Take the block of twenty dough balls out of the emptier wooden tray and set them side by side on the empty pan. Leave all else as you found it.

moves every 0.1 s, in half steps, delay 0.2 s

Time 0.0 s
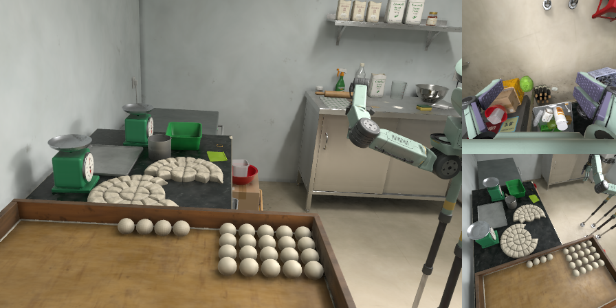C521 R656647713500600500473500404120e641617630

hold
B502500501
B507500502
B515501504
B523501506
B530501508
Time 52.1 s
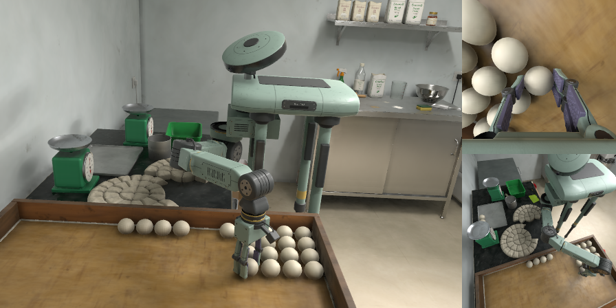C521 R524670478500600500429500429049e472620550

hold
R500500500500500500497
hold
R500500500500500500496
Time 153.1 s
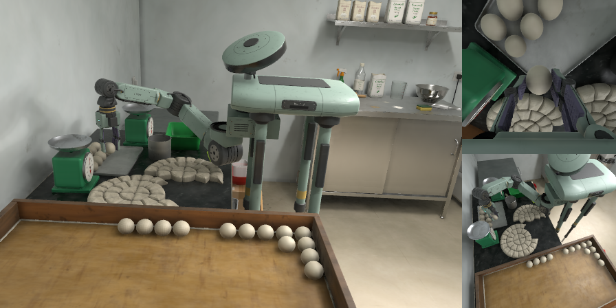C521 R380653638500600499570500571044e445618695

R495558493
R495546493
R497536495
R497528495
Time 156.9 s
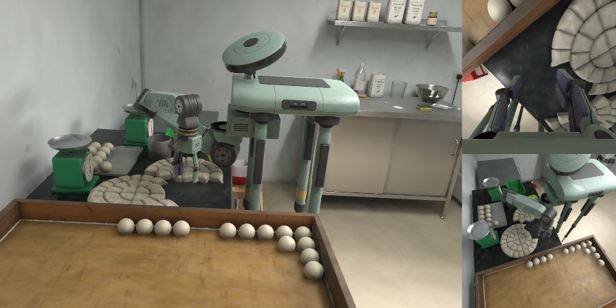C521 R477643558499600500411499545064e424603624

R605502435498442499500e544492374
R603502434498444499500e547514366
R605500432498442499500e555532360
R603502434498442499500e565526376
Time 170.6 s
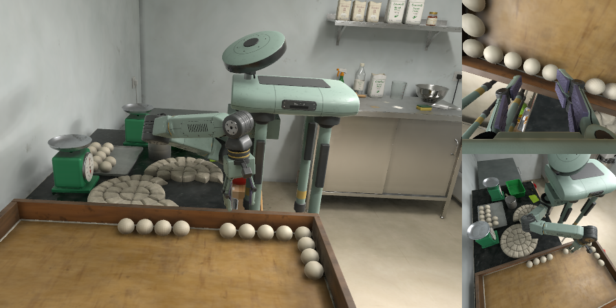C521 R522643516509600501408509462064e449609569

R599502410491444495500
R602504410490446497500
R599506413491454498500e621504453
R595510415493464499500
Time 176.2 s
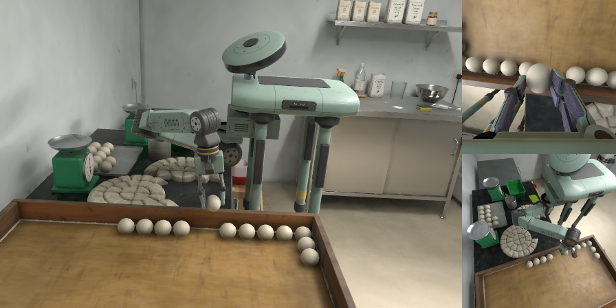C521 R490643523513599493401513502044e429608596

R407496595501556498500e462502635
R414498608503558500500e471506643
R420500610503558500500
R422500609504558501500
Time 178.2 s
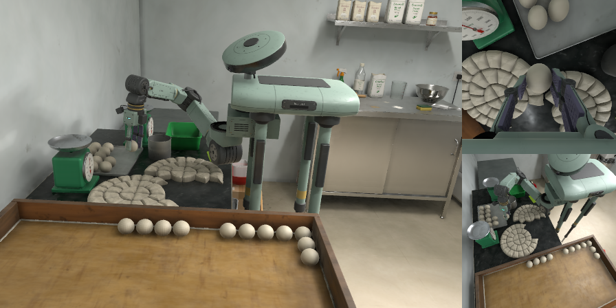C521 R405642632489599501545504589044e459612703

R423512597498536503500
R429524587499524502500
R434536580500516503500
R445550569
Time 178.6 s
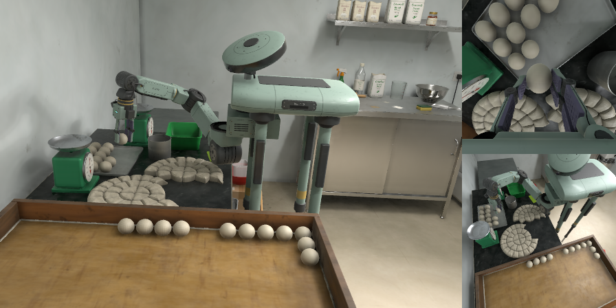C521 R390645653489599501567506574044e462615706

R458558556
R473564535
R483566515
R488562503500500500500
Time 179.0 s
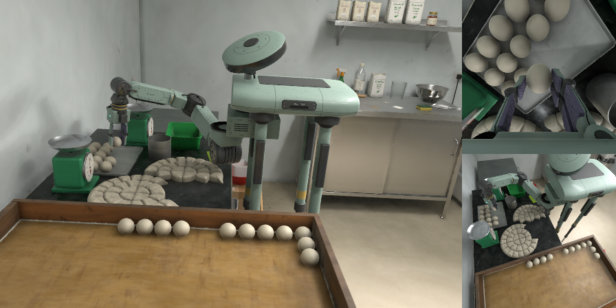C521 R381656665488599502569507572044e462621708

R490556500
R491544498
R492536497
R493526499
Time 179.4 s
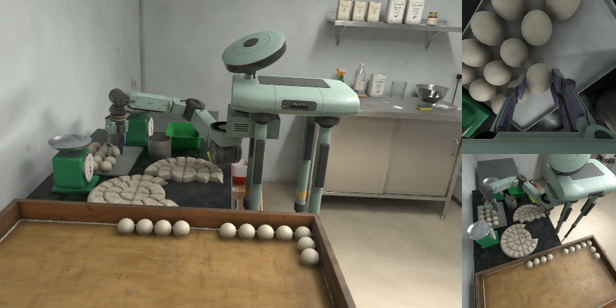C521 R379668665488599502569507572044e462627709

R494518501500500500516
R497508500
R498504499
hold
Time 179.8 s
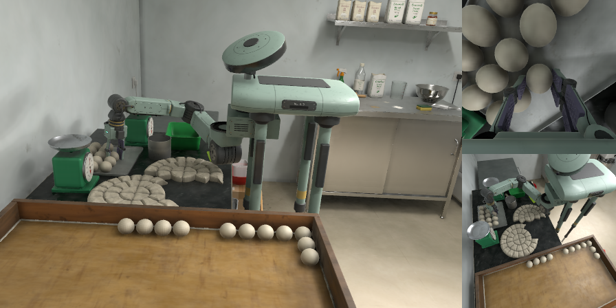C521 R378672665488599502569507572052e461629709

hold
hold
R502462501
R504424498e497466490
R518396481e498452486
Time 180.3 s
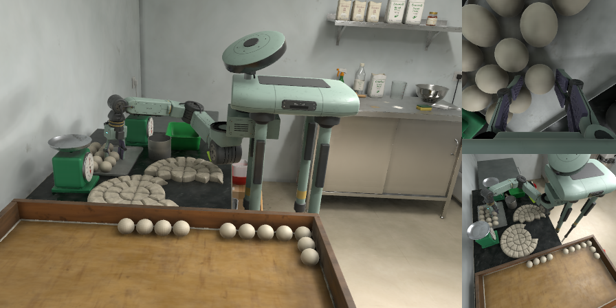C521 R378672665488599502569507572060e461628709

R535394462e500448484
R554406438502494501500
R570428418503484500500
R580460405504472498500
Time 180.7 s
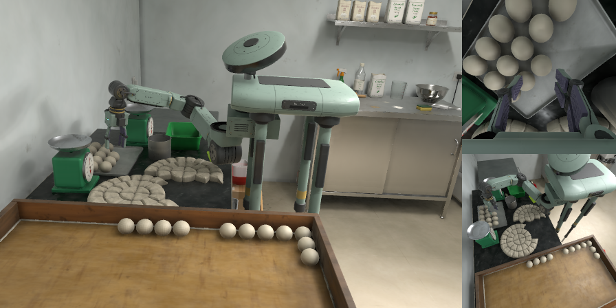C521 R383651660488599502569507572060e461618706

R582482399504462495500
R584496400505452494500
R582502402503448492500
R585502399503444492500e458500472
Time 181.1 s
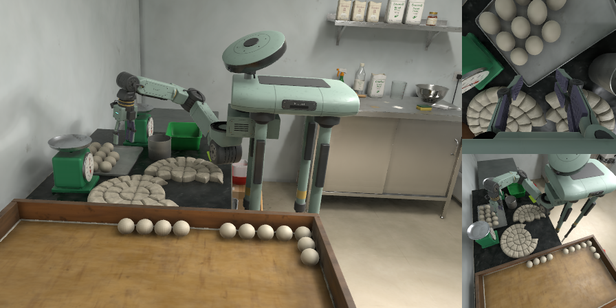C521 R399643640488599503552504585060e460612703

R583502398502442491500
R583502398503442490500
R586502397502444491500
R588500399502444491500
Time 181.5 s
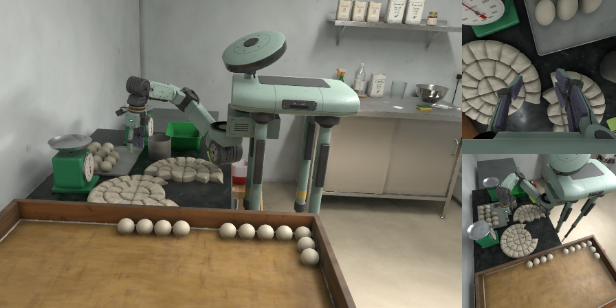C521 R416643619492600501515500599060e451611696

R588498401499444492500
R588498399499442492500
R584500400499444492500e441488407
R585502402499444494500e444486397
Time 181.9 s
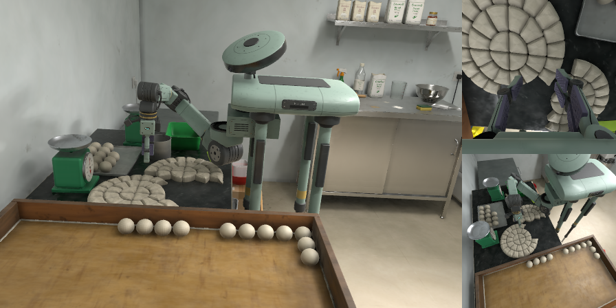C521 R433643598496600501475498597060e439606682

R588502404498444496500e452484393
R594502413498444496500e463482392
R602502420498442496504e466488384
R605502422498444496500e461510365
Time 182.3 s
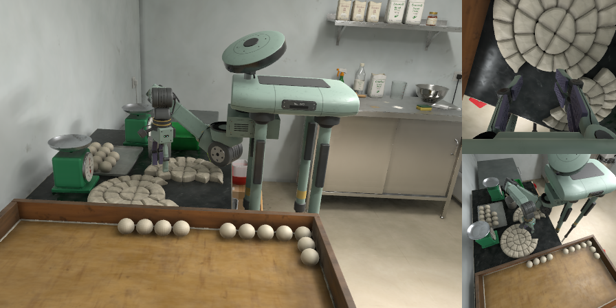C521 R451643578499600500439499579060e429602660

R605502425498444496500e471514360
R608502425498444493500e491502360
R613500421498442493500e501508348
R612500423498444493500e508522341
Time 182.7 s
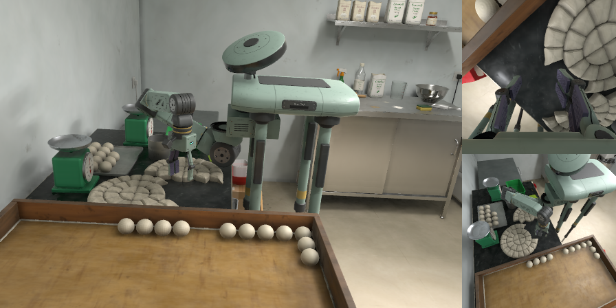C521 R472643562501600500413501549064e424603632

R605504425497444495500e522522352
R602504425495444493500
R606502423495444493500
R606500421495444493500
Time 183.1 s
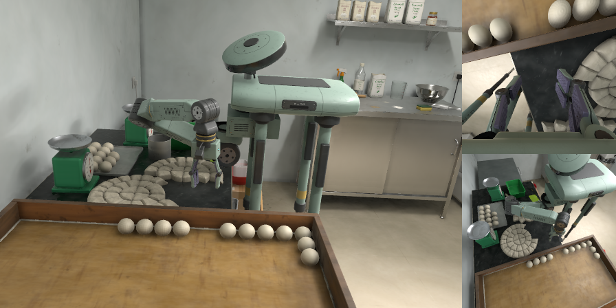C521 R494643546505600501401504510064e428605601

R603500421493444492500
R603502421492444494500
R602502423492444494500e578522401
R605502422494444495500
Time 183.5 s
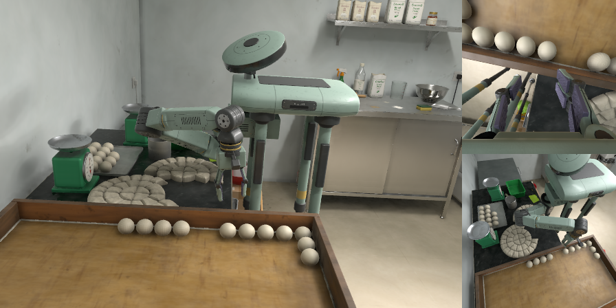C521 R516643530509600501405509470064e442606577

R605502422492446497500
R608504422491448495500
R609508423492454497500
R606516423494464498500
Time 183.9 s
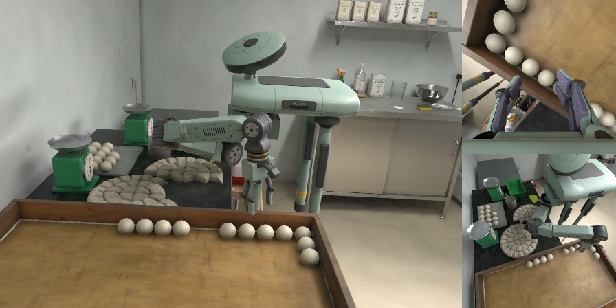C521 R537643514511599501424509436064e461610559

R595520432493478499500
R577526441496488499500
R559530455
R536532470
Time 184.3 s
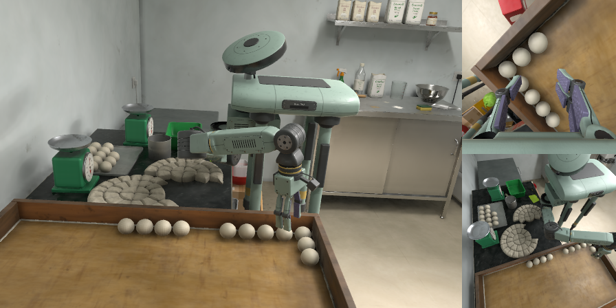C521 R558646499512599501441508420064e484613549

R520528481
R509518489
R504510495
R501506498
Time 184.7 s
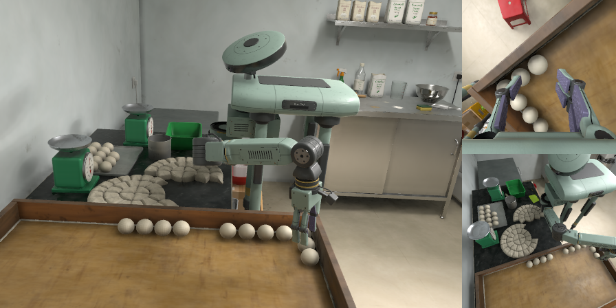C521 R565652493512599501442508419065e490615547

hold
hold
hold
R503530500
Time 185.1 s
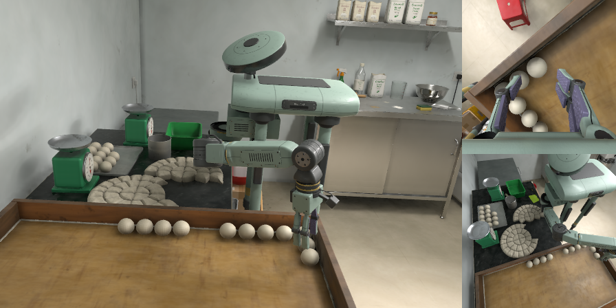C521 R566653493512599501442508419065e490616547

R507560498
R507570498
R505554497
R494532488
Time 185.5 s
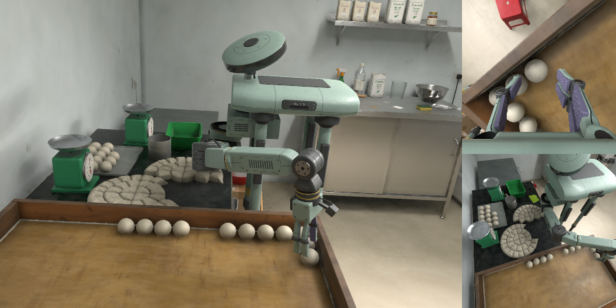C521 R567662492512599501442508419065e489620545

R488514480
R493514489
R505522504500500500479
R508520509
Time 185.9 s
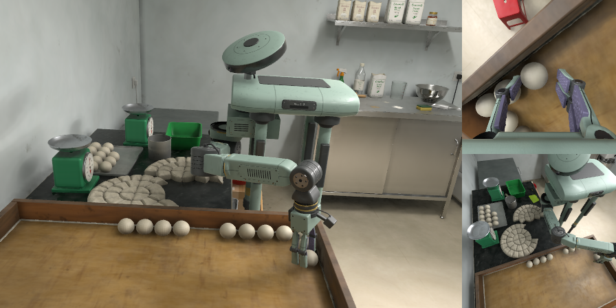C521 R565667490512599501442508419065e488623545

hold
hold
hold
hold
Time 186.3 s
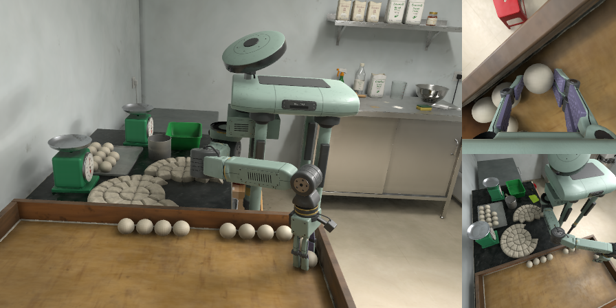C521 R566670491512599501442508419051e488624545

hold
hold
hold
hold
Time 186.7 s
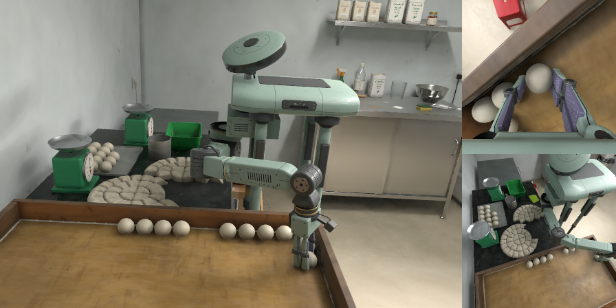C521 R566670491512599501442508419045e488624545

hold
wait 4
R500470500
R499438502
R490404503
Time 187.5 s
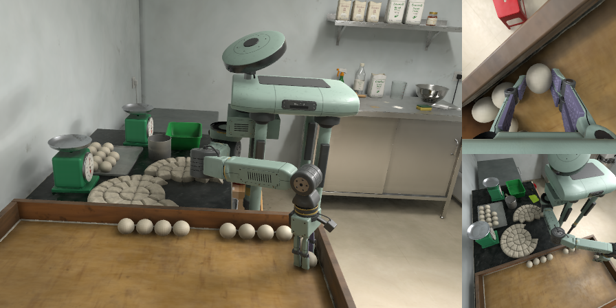C521 R566670491512599501442508419044e488623545

R473392502
R435406505500502500500
R397434511500508500500
R372464514502516501500e398490532
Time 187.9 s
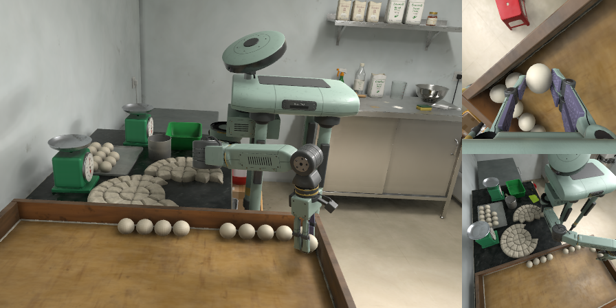C521 R563650491512599500442508419044e487613548

R370484512504524501500
R368496513506536502500
R368500516506544502500
R367504520506548502500
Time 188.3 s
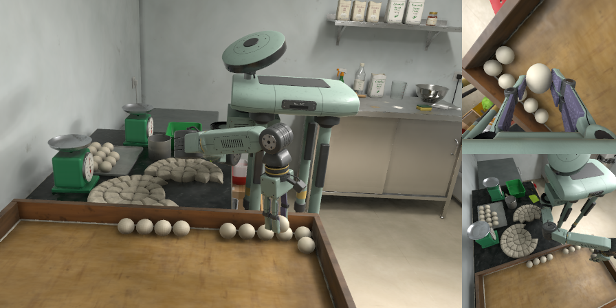C521 R537643494512599500431508428044e466612556

R367504523506548502500
R367500523508550503500
R372496524506548505500
R371496528506550505500
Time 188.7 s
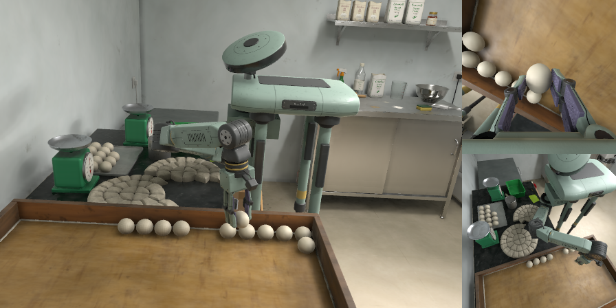C521 R510643499511599499411509456044e448610568

R367500536506550505500
R370500545505550504500
R375502555503550505500e443496585
R387500566503548505500e448498589
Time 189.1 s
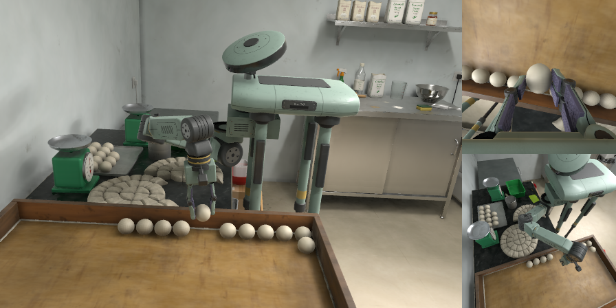C521 R483643506508600500401508490044e435609584

R391500577503548505500
R393498584503550505500
R396496586503550505500
R400496584503548505500
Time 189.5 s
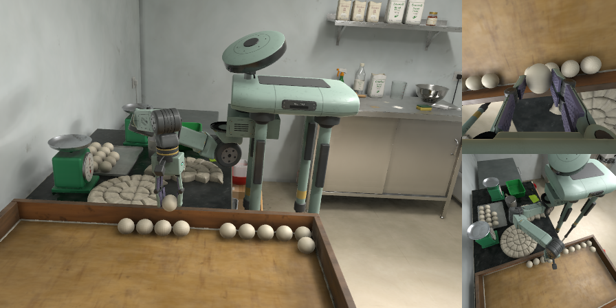C521 R459643520505600499404505526044e425608605

R401498587502550504500
R403502594502550504500
R409502599502550501500
R413502600502548501500e499508604
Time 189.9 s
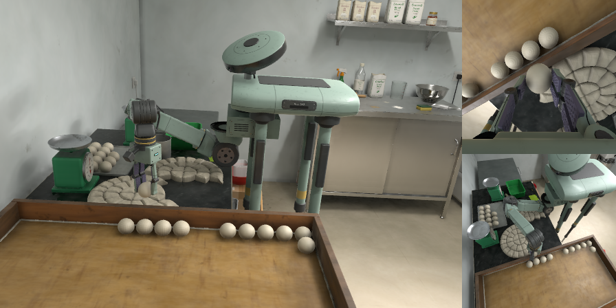C521 R438643539501600499419502559044e422606628

R417502602502548501500
R421500606502548504500
R422498615502550504500
R428500614502550504500
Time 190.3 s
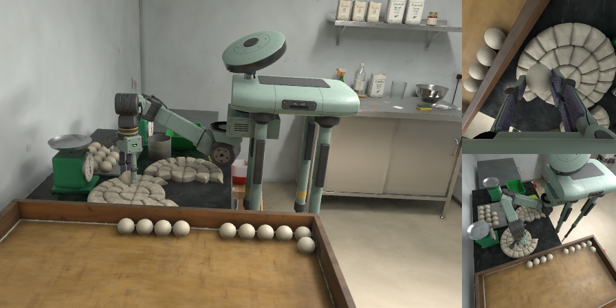C521 R420643561500600499445501583044e423608651

R431502616502550504500
R435502617501548506500
R441498619499548507500e543510587
R446496623499550507500
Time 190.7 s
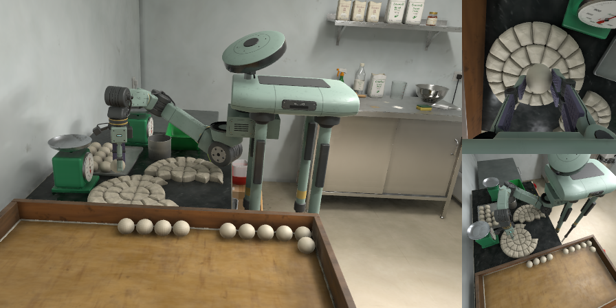C521 R406644585497600500478499597044e431608671

R453496624498550506500
R455498628498550506500
R457498632498550506500
R461500630498548506500
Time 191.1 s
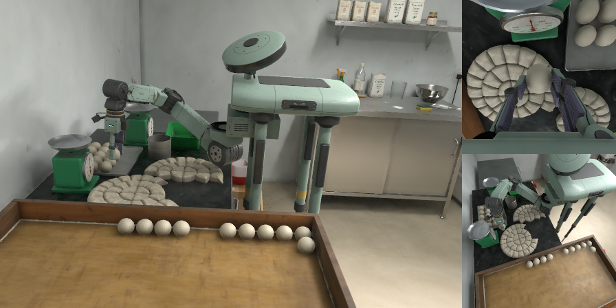C521 R395643611493600500514501599044e443610688

R467500629498548506500
R472500629496548505500e556512549
R475500625498544503500e551516542
R476504624498538503500
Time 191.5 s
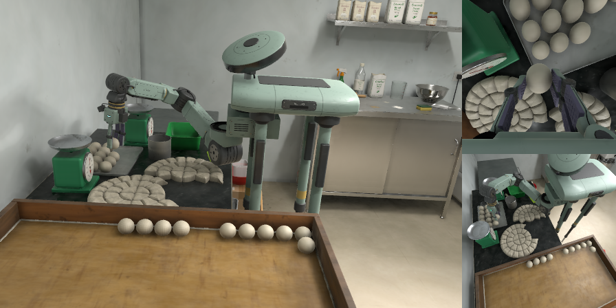C521 R388643638489599501547505588044e455612700

R478510618499528502500
R481520608500518500500
R483532599500510500500
R484546579
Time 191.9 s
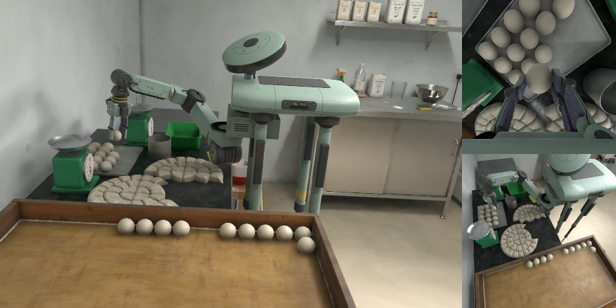C521 R384644664488599501567507574044e464616707

R484558562500502500500e522510515
R487562533e515506510
R492564514
R493560499
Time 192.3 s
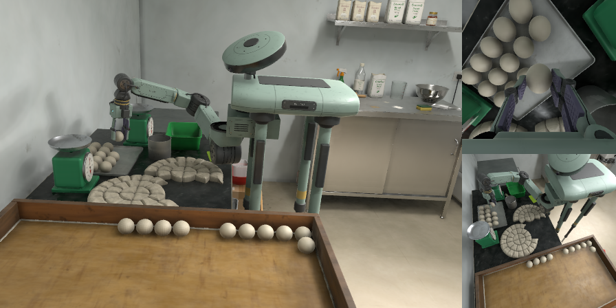C521 R381655679489599501570507571044e469620711

R492554497
R492544497
R494534495
R495526496
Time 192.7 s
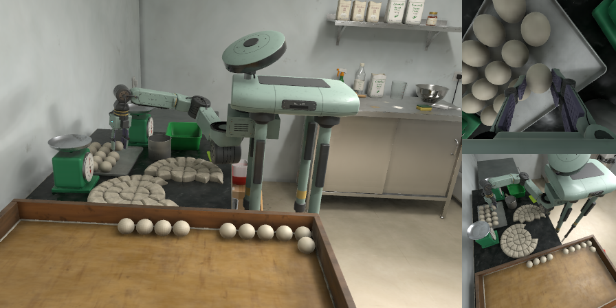C521 R379667680488599501570507571044e468625712

R495518496502500501516
R498510499
R500504500
hold
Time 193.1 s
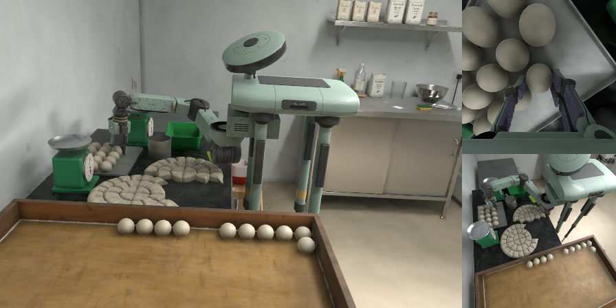C521 R378672679488599502570507571045e468626712

hold
hold
hold
hold
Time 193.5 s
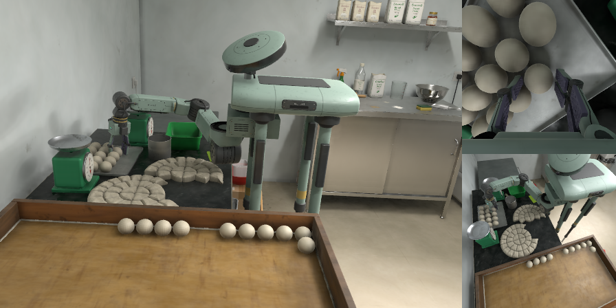C521 R378672679488599502570507571060e468627712

R500464500
R503426500
R515396481
R531392458500498500500
R550408430500492500500
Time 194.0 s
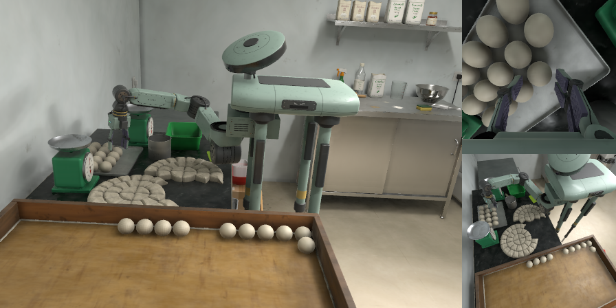C521 R379659678488599502570507571060e468620710

R567434412501486498500
R575464399502474497500
R578480388502462497500
R577494390504452495500e485496490
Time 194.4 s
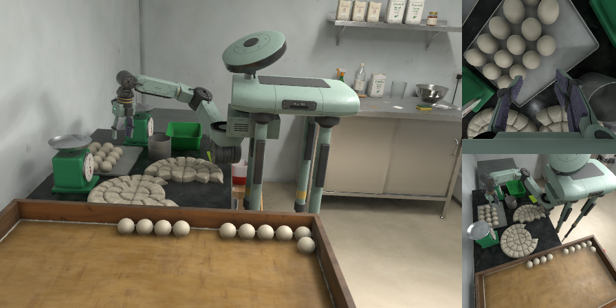C521 R391644661487599502562506578060e470611708

R577498393505446494500e473500486
R578500391505442491500
R578498391503442490500
R577498393502444491500
